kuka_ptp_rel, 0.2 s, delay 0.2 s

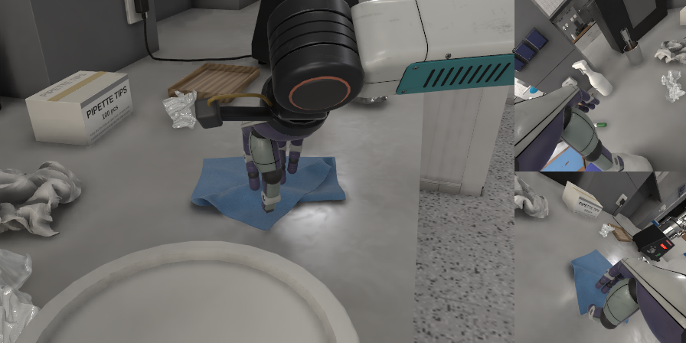R joints 26 82 -29 107 42 -80 84, 465 -542 42, 2 -3 -100, 52 -85 4, 31, tips 15 25 122, 21 70 123, 4 70 123, -13 71 120, -28 72 108. L joints 96 8 -74 88 56 -98 73, 566 -94 226, 0 0 -100, -100 0 0, 93, tips 15 10 122, 21 -103 119, 4 -105 123, -13 -106 119, -28 -102 98. Torso joints 404. Camera 320 -94 326, 28 -83 -48, -95 -31 -2

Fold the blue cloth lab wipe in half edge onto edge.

R: PTP_REL {A1 -0.49, A2 -0.48, A3 -0.29, A4 -0.60, A5 -0.39, A6 0.76, A7 0.22}
R: GRIP(31.0)
